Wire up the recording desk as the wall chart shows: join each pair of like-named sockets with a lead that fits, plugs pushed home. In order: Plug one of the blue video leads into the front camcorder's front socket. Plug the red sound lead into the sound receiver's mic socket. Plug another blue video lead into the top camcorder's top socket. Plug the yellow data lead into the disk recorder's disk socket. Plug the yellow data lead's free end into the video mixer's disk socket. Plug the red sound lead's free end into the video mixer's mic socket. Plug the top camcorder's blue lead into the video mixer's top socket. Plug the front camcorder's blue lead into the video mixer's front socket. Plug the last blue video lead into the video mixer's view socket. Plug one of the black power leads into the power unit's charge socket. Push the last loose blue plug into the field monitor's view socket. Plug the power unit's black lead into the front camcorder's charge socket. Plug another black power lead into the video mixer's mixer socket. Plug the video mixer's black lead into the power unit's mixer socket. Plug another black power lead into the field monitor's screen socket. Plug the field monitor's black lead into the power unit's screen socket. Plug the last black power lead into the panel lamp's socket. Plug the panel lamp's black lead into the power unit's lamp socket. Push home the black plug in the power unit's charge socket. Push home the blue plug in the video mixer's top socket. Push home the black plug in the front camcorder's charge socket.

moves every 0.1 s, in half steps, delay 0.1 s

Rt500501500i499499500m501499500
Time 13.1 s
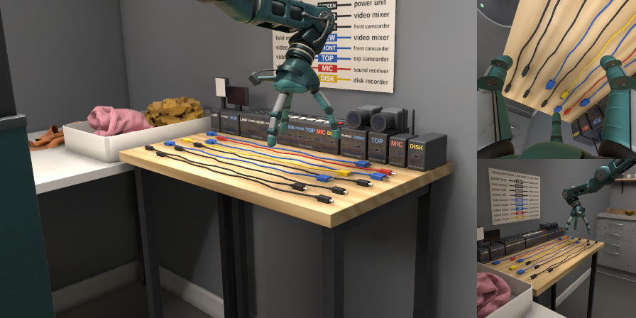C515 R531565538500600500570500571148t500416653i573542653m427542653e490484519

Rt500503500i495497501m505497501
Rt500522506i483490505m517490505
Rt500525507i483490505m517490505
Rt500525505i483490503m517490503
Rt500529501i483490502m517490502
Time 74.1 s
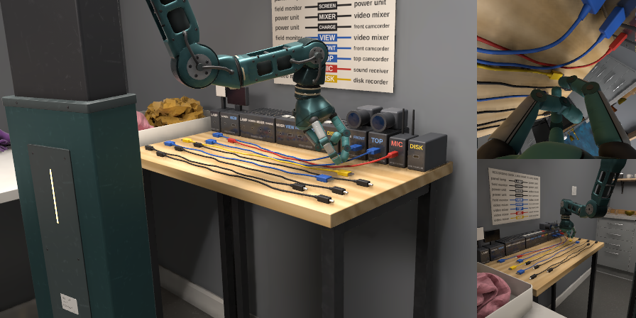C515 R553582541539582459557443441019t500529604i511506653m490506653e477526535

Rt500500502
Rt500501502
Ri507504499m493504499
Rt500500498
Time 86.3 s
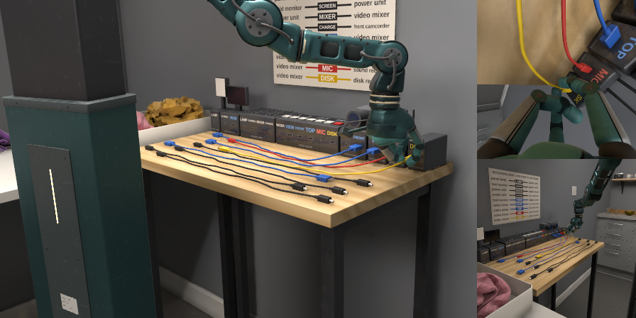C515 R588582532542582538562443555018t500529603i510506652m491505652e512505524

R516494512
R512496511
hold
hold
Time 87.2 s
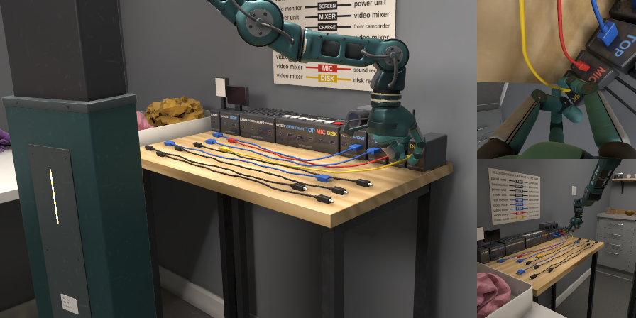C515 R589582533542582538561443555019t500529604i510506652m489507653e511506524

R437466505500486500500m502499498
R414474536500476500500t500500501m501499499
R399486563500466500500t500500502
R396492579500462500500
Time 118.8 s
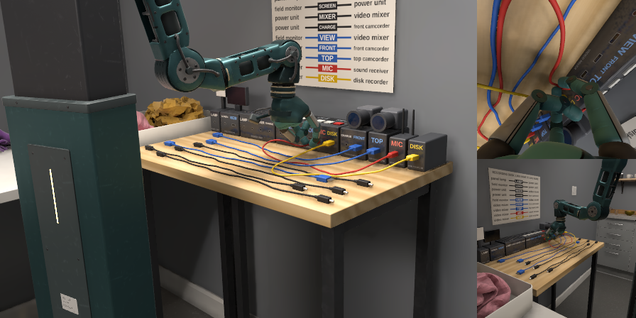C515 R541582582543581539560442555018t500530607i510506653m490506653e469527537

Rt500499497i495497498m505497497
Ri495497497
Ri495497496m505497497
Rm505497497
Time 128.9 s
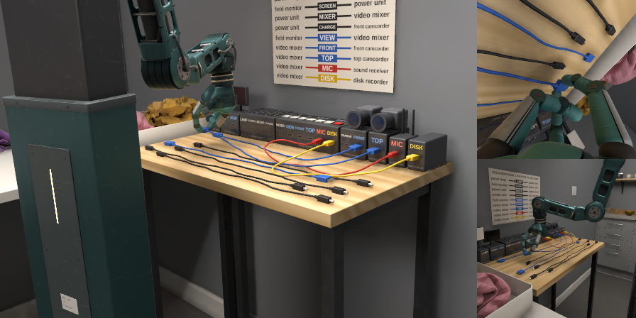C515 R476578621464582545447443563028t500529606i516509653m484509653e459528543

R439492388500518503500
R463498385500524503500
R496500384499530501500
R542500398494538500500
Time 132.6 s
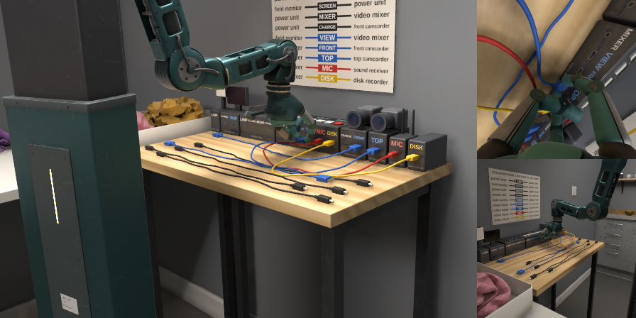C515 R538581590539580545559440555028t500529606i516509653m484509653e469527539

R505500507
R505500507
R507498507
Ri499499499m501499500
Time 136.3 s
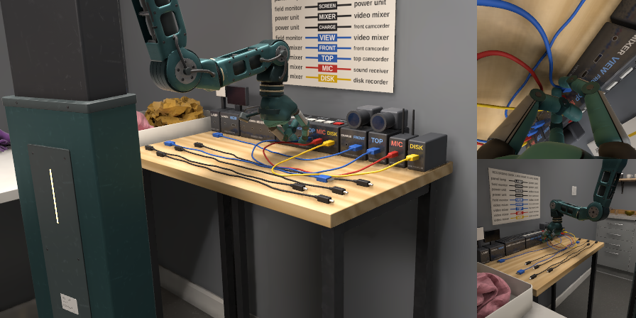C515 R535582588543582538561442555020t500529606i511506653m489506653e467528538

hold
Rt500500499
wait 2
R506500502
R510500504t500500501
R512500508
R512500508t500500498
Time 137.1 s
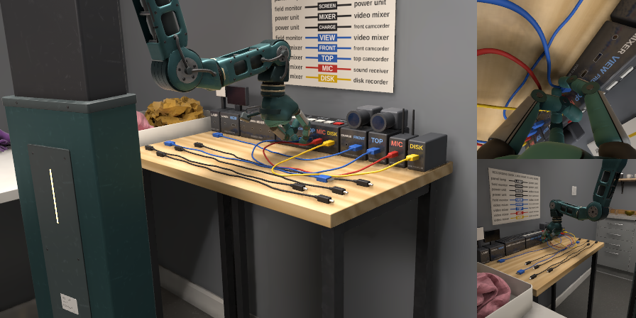C515 R536582589543582538561443555019t500529605i511506653m489506653e468528539

R515498510
R518496513
R516496515i501501501
R516496515501502499500i502501501
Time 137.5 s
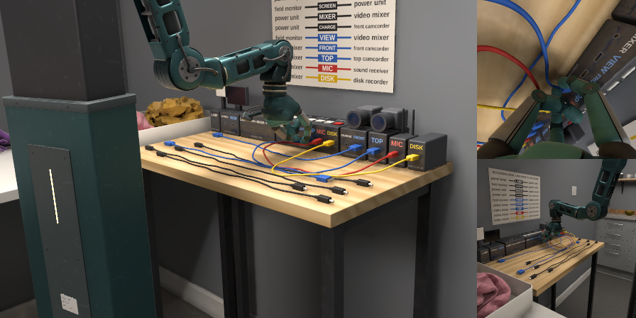C515 R537582589542582538561443555018t500529604i510506652m490506652e469527540

Rt500500501i503502502m498501501
hold
hold
R506496502
R497496495
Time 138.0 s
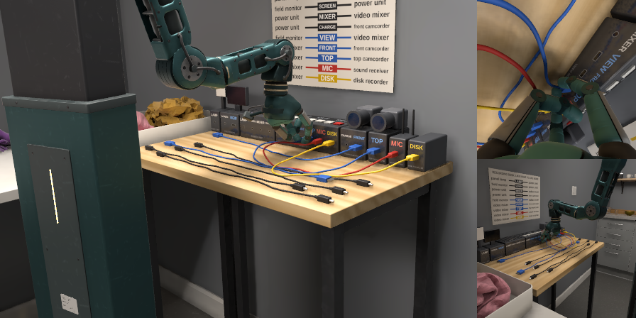C515 R537582590542583537562444555018t500529605i510506652m490506652e470527540

R484486488501498499500t500500499i501500500m499500500
R468474485501496499500t500499498m501500500
R449470506501488499500
R436472537503480497500
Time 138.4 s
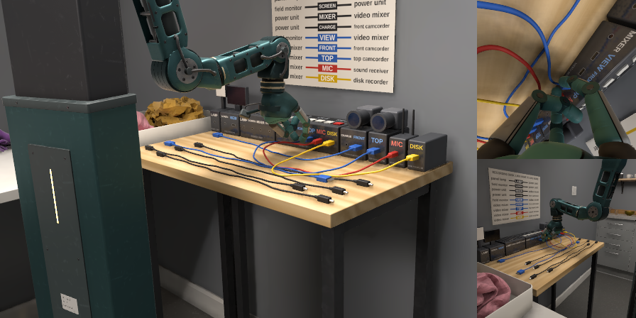C515 R534579588542582539560443555020t500529604i511506653m489506653e466528538

R429482568504470498500t500500501
R429492584501462501500
R429494592499458501500t500501502
R428494591499456501500t500501502
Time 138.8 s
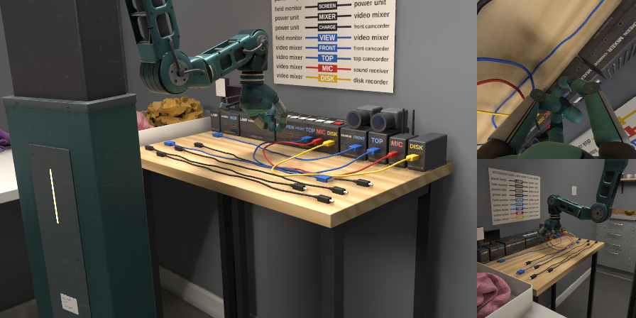C515 R520575600535581548547441565019t500528604i511506653m489506653e462529538

R426496592499454501500t500501502
R425498594500454500500
R425504597501456501500t500499498
R425510597501458501500
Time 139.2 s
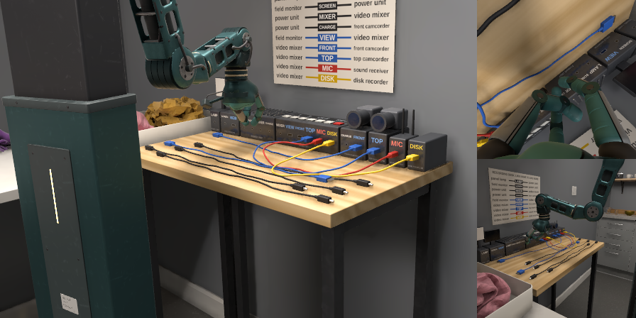C515 R506574618520582554527442577019t500529606i511506653m489506653e464527546

R432514592501462501500
R438516582501468501500
R450520563501476501500
R464526543501484501500t500501501
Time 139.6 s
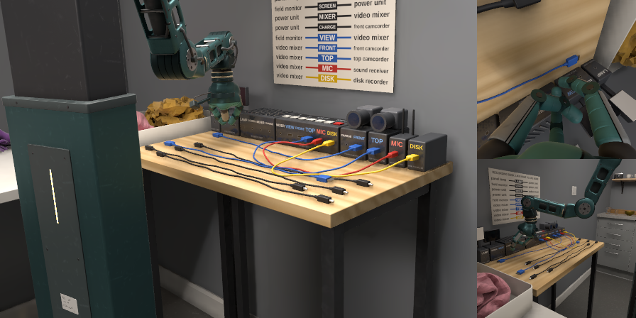C515 R490576638503581558504442581019t500528604i511506653m489506653e464523559

R482528524501490501500
R495524509t500501502
R500514500t500500502
hold
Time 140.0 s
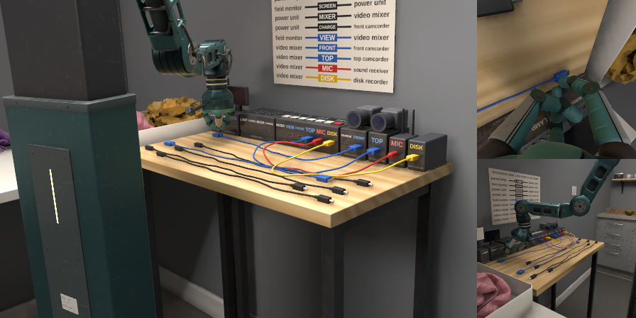C515 R483582646496581559495441581019t500529605i511506653m489506653e464521564

R501500499t500499498
hold
Ri507504500m493504500
Rt500500499m493504499
Ri508505500m493504499
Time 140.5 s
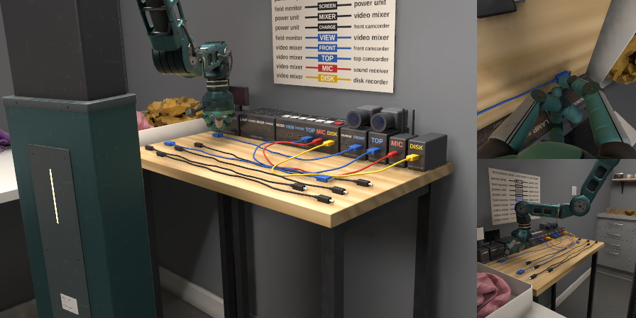C515 R483583646496581559495441581020t500528604i512507652m489507653e464521564

Rt500500501m494503500
hold
Rt500501502i502501500
Rt500501502
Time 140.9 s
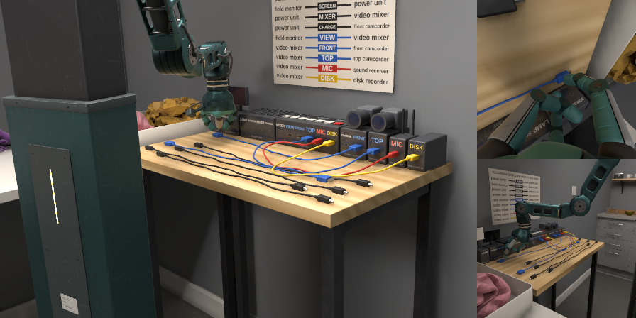C515 R483583646496581559495441581032t500529604i519511652m481511652e464521564

hold
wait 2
R501512499500498497500
R504524498
R503528497
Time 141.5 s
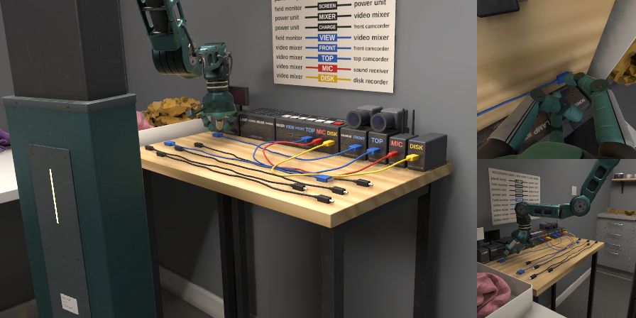C515 R483584646496581559494441581034t500530606i520512652m480512652e464521564

R500522497500498500500
R488514489500490500500
R479506481500480500500
R475502480500474500500
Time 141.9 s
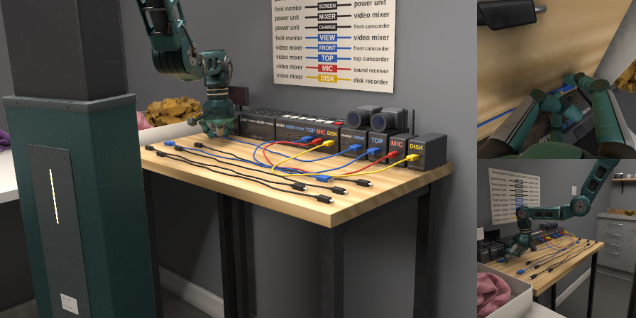C515 R482589644493581558490441580034t500530606i520512652m480512652e464521563

R478504486500476500500
R485504492500484500500
R494500498i501500501
R499488499
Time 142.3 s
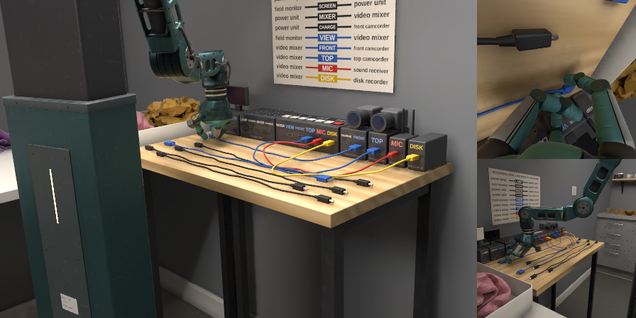C515 R478589642485581557479441578034t500530606i520512652m480512652e463523560

R501474501499498499500i501501502
R508466509499486499500i500500501
R514466518497474500500i499500499
R518480522497466500500
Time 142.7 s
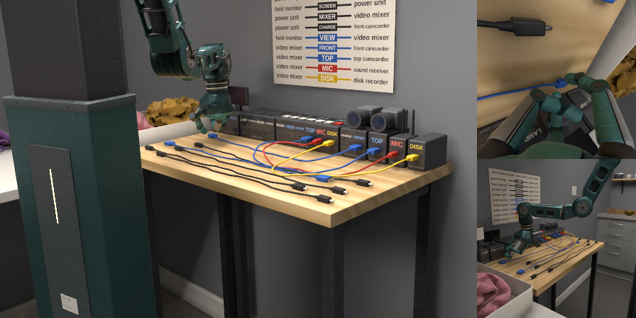C515 R479583643482581555473442577035t500530606i521512654m480512652e463522561

R517492520497468500500
R511498512499480499500
hold
hold
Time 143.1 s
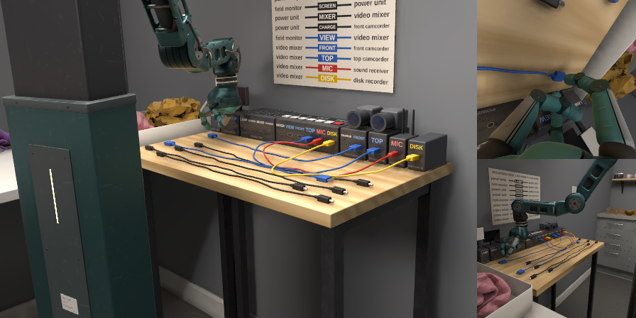C515 R482582646472582549459443571034t500530606i520512652m480512652e467518568

hold
R493510505501514501500
R489520509501524501500
R492524506500518500500
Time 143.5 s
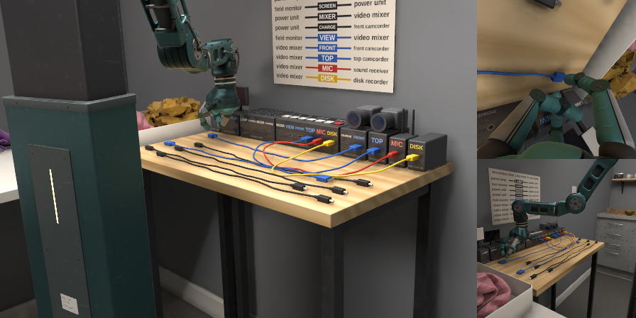C515 R481583647475582552464442573034t500530606i520512652m480512652e467518568

R497522500
R499518499
R499516499
R500510500
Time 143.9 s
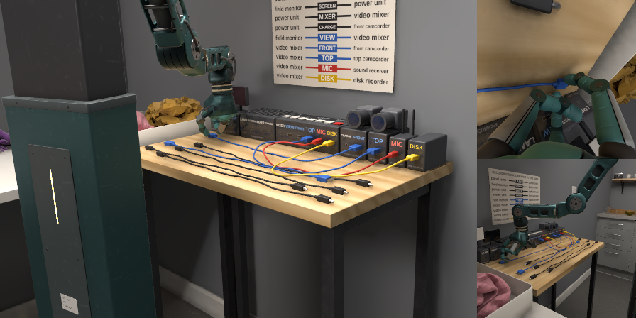C515 R480587647478582553468443575034t500530606i520512652m480512652e466519568

hold
hold
R500500500
hold
hold
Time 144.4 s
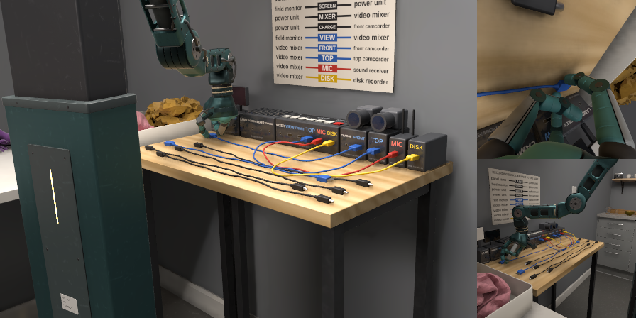C515 R480588647478582553468443575034t500530606i520512652m480512652e466518568

Ri495497500m505497500
hold
hold
Ri496498500m504498500
Ri495497499m506497499
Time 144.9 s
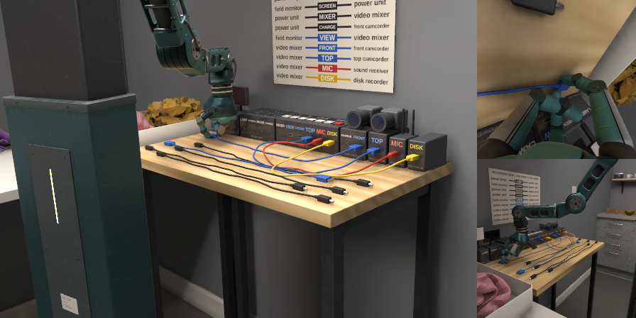C515 R480588647478582553468443575030t500530606i517510653m483510654e466518568

Ri493496498m507496497
Ri492495497m509495496
Ri491495496m510494495
Ri489494494m510494494
Ri488493494
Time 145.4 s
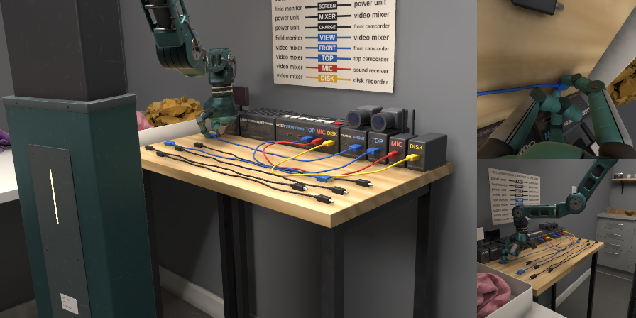C515 R480588647478582553468442575028t500530606i517510653m484509653e466518568

hold
hold
R500482500500502500500
R497462495
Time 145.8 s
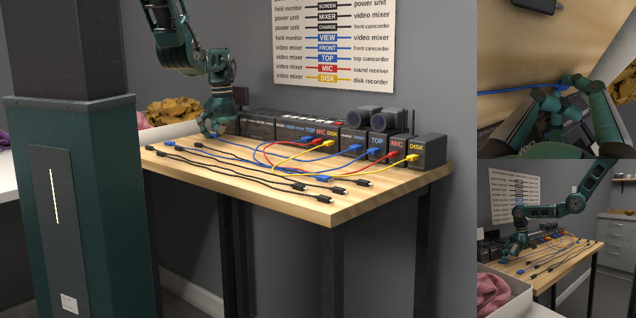C515 R480588647478582553468443575028t500530606i517510653m484509652e466518568

R480450474500508500500
R459452450500516500500
R439464424499522501500
R428478407499526501500
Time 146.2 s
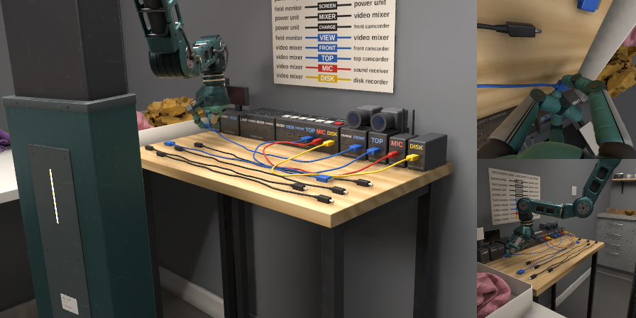C515 R476579642481582554473443577028t500530606i516510653m484509652e462523561

R426490397504530501500
R427494393507534501500
R434494388506536502500
R448494387501536501500
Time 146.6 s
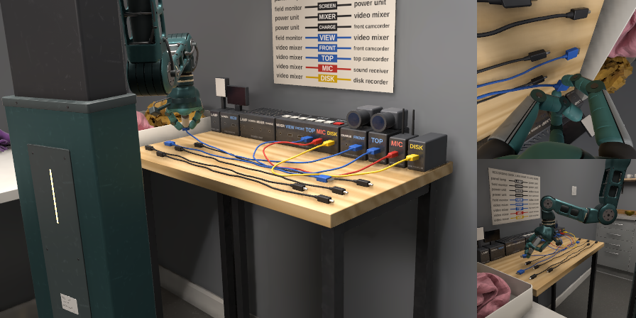C515 R459575618496580559493441580028t500530606i516509653m484509652e454529537

R485498388497538503500
R523500392495540503500
R565500408497542503500
R593500428499542501500
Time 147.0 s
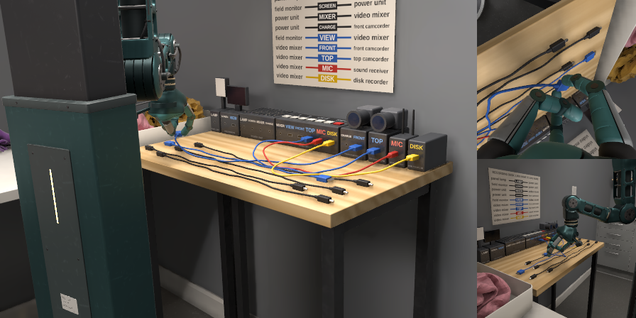C515 R457575597510581558514442580028t500530606i516509653m484509652e452528513

R610502442497542500500
R615504452496542502500
R621504463497542500500
R626500475500540497500
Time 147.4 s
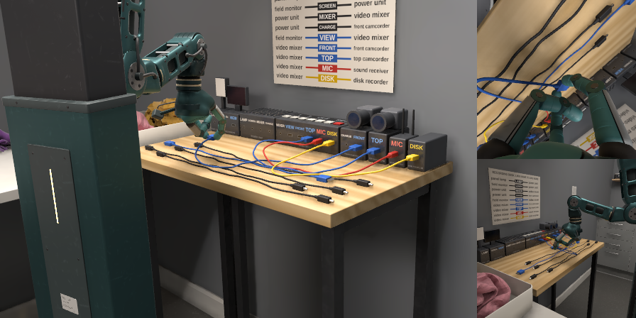C515 R482575582526583550541444571028t500530606i516509653m484509652e443527508

R629500494501538496500
R627500514502536494500
R614502534501532496500
R598506549500528500500
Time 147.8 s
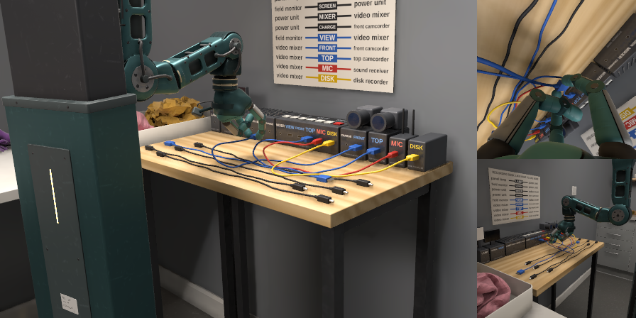C515 R506575581539581543556442559028t500530606i516509653m484509652e446529522

R576514553497522503500
R558522552496518504500
R542520540496510504500
R531514528499504501500
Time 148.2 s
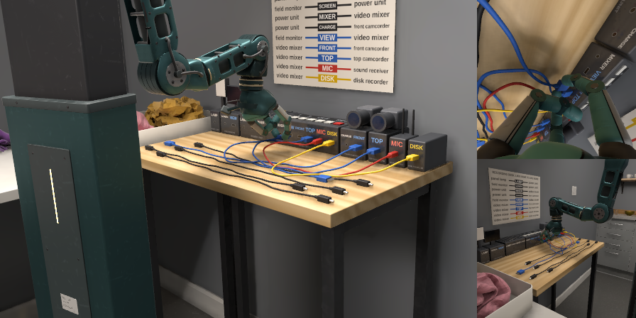C515 R525579592545583534567444549028t500530606i516509653m484509652e461529536

R521508516500502500500
R512504511
R506500505
hold
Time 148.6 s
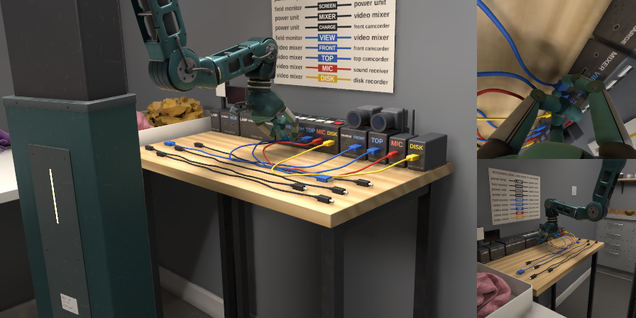C515 R529581596545583533568445548028t500530606i516509653m484509652e466528541

hold
hold
R501500501503498497500
R506502502505496497500
R507502504
